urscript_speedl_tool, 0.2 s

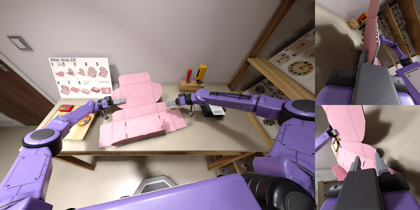R 80 532 457, -80 55 23, 56 58 59, 45. L -225 514 473, 98 -8 21, 9 -71 -69, 7. Base. Camera 618, 0 77 64, 100 0 0

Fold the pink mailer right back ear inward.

speedl(in_tool([-0.005, 0.040, 0.030, 0.28, 0.12, -0.17]), a=5) # right
rq_move(133) # right
speedl(in_tool([0.000, 0.000, 0.000, 0.00, 0.00, 0.00]), a=5) # left
rq_move(254) # left
set_base([0.000, 0.000, 0.00])
